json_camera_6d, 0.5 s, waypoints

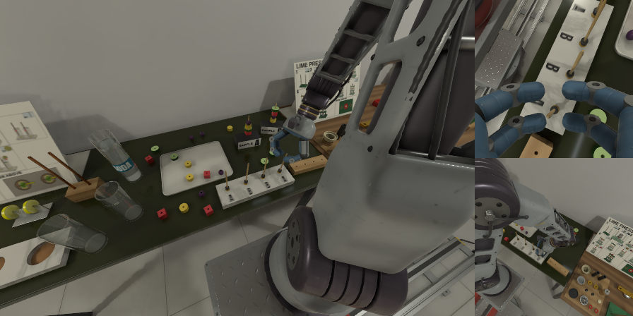R 151 2 535, -36 85 39, -72 -52 46, 15, tips 18 -16 130, 18 16 131, -18 16 130, -18 -16 131. Base. Head -21 48. Camera 519, 0 -66 -75
{"arm": {"position": [0.151, 0.002, 0.535], "rotation": [-0.589, 0.112, -0.800, -0.722, -0.518, 0.459], "gripper": 0.015, "thumb": [0.018, -0.016, 0.130], "index": [0.018, 0.016, 0.131], "middle": [-0.018, 0.016, 0.130], "ring": [-0.018, -0.016, 0.131]}, "base": [0.000, 0.000, 0.000], "head": [-0.369, 0.844]}

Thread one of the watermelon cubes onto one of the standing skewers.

{"arm": {"position": [0.151, -0.015, 0.513], "rotation": [-0.589, 0.112, -0.800, -0.722, -0.518, 0.459], "gripper": 0.016, "thumb": [0.018, -0.016, 0.130], "index": [0.018, 0.016, 0.130], "middle": [-0.018, 0.016, 0.131], "ring": [-0.018, -0.017, 0.130]}, "base": [0.000, 0.000, 0.000], "head": [-0.369, 0.844]}
